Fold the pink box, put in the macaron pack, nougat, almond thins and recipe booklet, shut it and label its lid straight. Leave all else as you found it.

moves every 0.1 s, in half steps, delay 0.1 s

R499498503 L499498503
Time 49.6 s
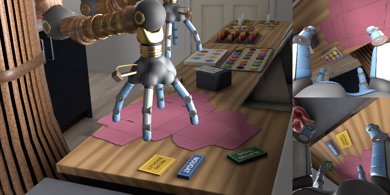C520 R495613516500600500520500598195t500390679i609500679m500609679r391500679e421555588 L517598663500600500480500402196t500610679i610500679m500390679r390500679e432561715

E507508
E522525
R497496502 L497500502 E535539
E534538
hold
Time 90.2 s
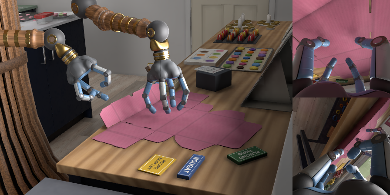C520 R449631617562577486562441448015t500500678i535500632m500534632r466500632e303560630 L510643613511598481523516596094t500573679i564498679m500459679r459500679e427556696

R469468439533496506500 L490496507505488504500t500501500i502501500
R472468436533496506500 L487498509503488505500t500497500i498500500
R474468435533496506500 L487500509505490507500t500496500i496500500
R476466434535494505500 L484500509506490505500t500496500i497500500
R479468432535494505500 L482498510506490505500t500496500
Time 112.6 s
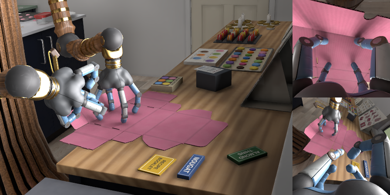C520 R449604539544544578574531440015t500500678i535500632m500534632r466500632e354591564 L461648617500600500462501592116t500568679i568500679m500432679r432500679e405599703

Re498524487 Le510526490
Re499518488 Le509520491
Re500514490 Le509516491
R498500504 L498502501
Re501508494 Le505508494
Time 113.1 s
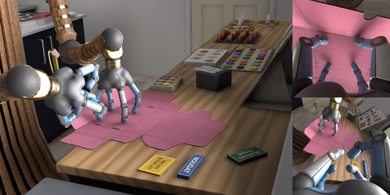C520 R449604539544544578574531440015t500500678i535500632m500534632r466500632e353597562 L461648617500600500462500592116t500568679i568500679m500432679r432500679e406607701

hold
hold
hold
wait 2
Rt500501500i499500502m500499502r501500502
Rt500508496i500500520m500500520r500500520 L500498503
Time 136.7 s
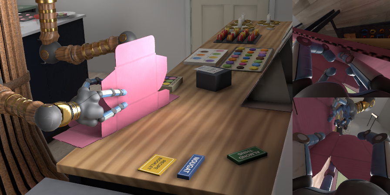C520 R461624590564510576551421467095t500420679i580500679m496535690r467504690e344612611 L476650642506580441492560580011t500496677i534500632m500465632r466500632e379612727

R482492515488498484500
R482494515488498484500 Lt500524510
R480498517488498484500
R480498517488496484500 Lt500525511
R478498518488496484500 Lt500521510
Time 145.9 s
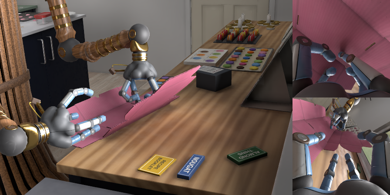C520 R445626554565512575576487436094t500420679i580500679m499534690r467504690e345606589 L483648631498596473433519572014t500499678i534500632m500465632r466500632e404607711

R500464503e500466497 Le493468505
R500462503e500462497 Le492464503
R501460502e502460496 Lt500510505e492462503
R500460500e502460496 Lt500509504e493462505
R498458501e500460497 Le495462503
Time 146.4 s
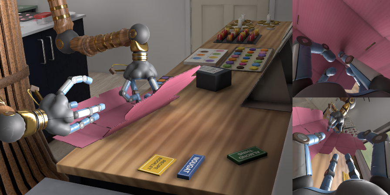C520 R445616554565512575576487436094t500420679i580500679m499534690r467504690e345596589 L483648631498596472433519572014t500499678i534500632m500465632r466500632e402597712

R500456503e500460497 Lt500510504e495460503
R500456503e500458497 Le497460502
R500458503e500458497 Lt500510505e498460501
R500462503e500458497 Lt500509505e498460501
R500464503e500462497 Le498462501
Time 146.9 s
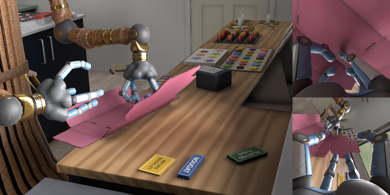C520 R445604554565512575576487437094t500420679i580500679m499534690r467504690e345585589 L483648631498596473433519572015t500499678i534500632m500465632r466500632e401586712

R500468503e500466497 L498510504t500510505e500468500
R500472503e500472497 Le500472500
R500476503e500476497 L498508504e500476500
R500480503
R500484503e503488498 Le502488499
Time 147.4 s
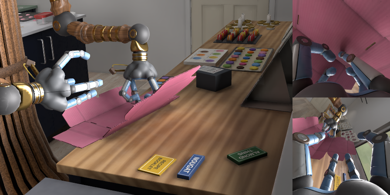C520 R445597554565512575576487437094t500420679i580500679m499534690r467504690e345576589 L483648631498596472433519572015t500500678i534500632m500465632r466500632e401577713

hold
R500496503 Lt500511505
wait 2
Lt500509505
Rt500510504i491500497m500497497r503499498
Rt500532508i473500486m501493484r507498486
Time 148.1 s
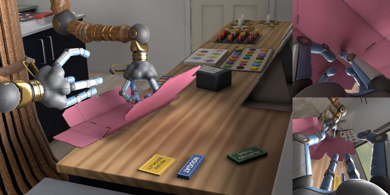C520 R445595554565512575576487436094t500420679i580500679m499534690r467504690e345575589 L483648631498596472433519572015t500500678i534500632m500465632r466500632e401576713

Rt500557506i461500467m501493462r504497462 Lt500510505
Rt500562498i466500460m501504452r495497448
Rt500547493i482500472m500511463r489498462
Rt500524494 Lt500511506
Rt500510496i498500494m500507495r494500497
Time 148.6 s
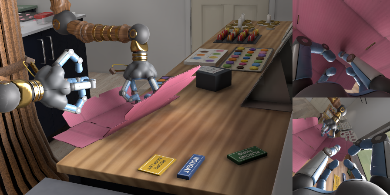C520 R445595554565512575576487436020t500488683i536500639m500528641r472500640e345575589 L483648631498596472433519572015t500500678i534500632m500465632r466500632e401576713

Rt500505497i499500495m500503496r496500496
Rm500501496r498500495 Lt500513506
L500510503t500510505 B499500500
L503510500 B497500500
L506510501 B495500500
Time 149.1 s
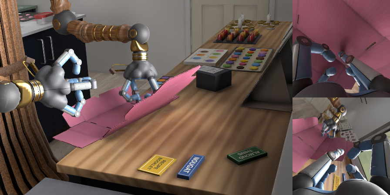C520 R445595554565512575576487436014t500500679i534500632m500534633r466500633e345575589 L483648631498596472433519571015t500500679i534500632m500465632r466500632e401576712

L510510498 B493500500
L515508497 B491500500
L518508495t500511505 B489500500
L520510493 B487500500
L523510494t500513506 B486500500
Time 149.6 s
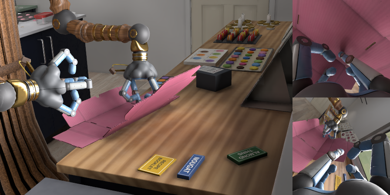C520 R441595555565512575576487437014t500500679i534500632m500534633r466500632e341575591 L483648631498596472433519572014t500499679i534500632m500465632r466500632e401575712

L523508494 B486500500
L524508493t500513506 B485500501
L524510493t500514506 B485500501
L523510494t500514506 B485500500
L524508493t500514506 B485500500
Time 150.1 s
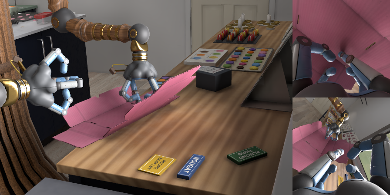C520 R434595559565512575576487437014t500500679i534500632m500534633r466500632e334575594 L483648631498596472433519571014t500499678i534500632m500465632r466500632e400573711

L523508494 B486500500
L519508496 B487500500
L518508497t500512506 B488500500
L513508498t500512506 B490500501
L510508500 B492500501
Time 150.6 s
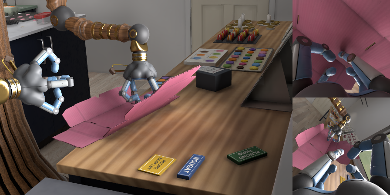C520 R427595562565512575576487437014t500500679i534500632m500534633r466500632e327575597 L483648631498596472433519571015t500500678i534500632m500465632r466500632e400571711

L507508503 B494500500
L504508502 B496500500
Lt500511506
hold
hold
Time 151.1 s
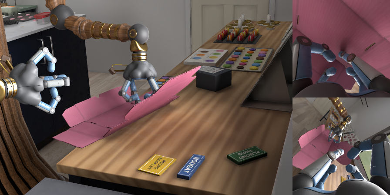C520 R424595563565512575576487437014t500500679i534500632m500534633r466500632e324575599 L483648631498596472433519571015t500500678i534500632m500465632r466500632e399570710

L500500503500500500500t500512506
hold
Re494498492 Lt500511505
L496504505t500511505
Re490498490
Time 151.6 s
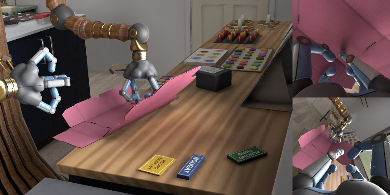C520 R424595563564512576576487437014t500500679i534500632m500534633r466500632e324575598 L484648631499596472433520571017t500502680i534500632m500465632r466500632e399570710

hold
Re489498488 Lt500508503
hold
Re489498488
Lt500507503
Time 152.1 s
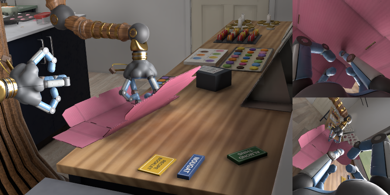C520 R424595563565512575576487437014t500500679i534500632m500534633r466500632e321574597 L483648631499596472433520571018t500503680i534500632m500465632r466500632e399570710

R497498502e489498491
R494498512493500500500
R485498518486502500500
R480500531480504499500
R475502537474506501500 L497502502
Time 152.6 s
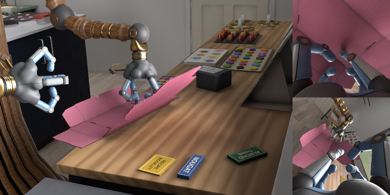C520 R423596565565516574576484437014t500500679i534500632m500534633r466500632e320575600 L483648631499596472433520571018t500503680i534500632m500465632r466500632e399570710

R472504544470506502500 Lt500506503
R472506547467504501500
R476510549467504501500
R477514548467504501500e515492592 L496502505t500505503
R481518550468504503500
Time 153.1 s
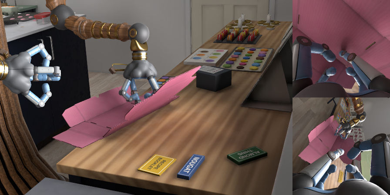C520 R416598575570536562572466439014t500500679i534500632m500534633r466500632e328577629 L483648631499596472433520571019t500503680i534500632m500465632r466500632e400570710

R482522551468504503500e501484592 Lt500503502
R482524551465504502500 Lt500502501
R483524553465504502500 Lt500502501
R485526552468506503500 L500502503t500502501
R488528552468506503500 Lt500502501
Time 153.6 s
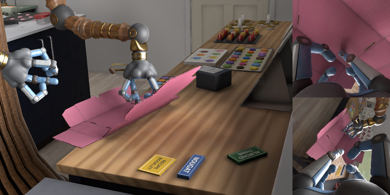C520 R411605588572554543569449449014t500500679i534500632m500534633r466500632e329571657 L483648631498596472433519571017t500502680i534500632m500465632r466500632e399570710

R490530551467506501500e497448607 Lt500501501
R492530552467506501500e520434613 L498500501
R495534552466506504500e538422613
R497542556468506503500e548412608 Lt500502501
R500552559470508502500e544408598 L497500502
